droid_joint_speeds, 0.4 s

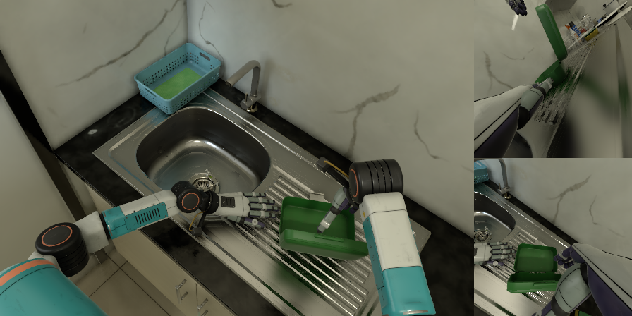R joints 37 123 -17 101 -67 83 -133, 357 -514 277, -16 32 -94, 67 -66 -33, 93, tips 15 -11 122, 21 103 119, 4 105 123, -12 106 119, -28 101 99. L joints 77 -13 -84 56 103 -35 -41, 497 -362 -25, 0 -38 -93, 1 93 -38, 26, tips 55 -104 74, 27 -140 92, 4 -150 97, -17 -141 93, -40 -121 80. Torso joints 293. Camera -23 -221 1025, 58 -10 -81, -9 -99 6

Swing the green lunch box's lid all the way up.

[0.00, 0.00, 0.00, -0.01, 0.00, 0.00, 0.00, 0.00, 0.000, 0.000, 0.000, 0.000, 0.000, 0.000, 0.000, 0.000, 0.000, 0.000, 0.000, 0.000, 0.000, 0.000, 0.000, 0.00, -0.14, 0.03, -0.22, 0.08, -0.04, -0.13, 0.72, 0.000, 0.000, 0.000, 0.000, 0.000, 0.000, 0.000, -0.001, -0.002, 0.000, 0.000, 0.000, 0.000, 0.000, 0.000, -0.001]
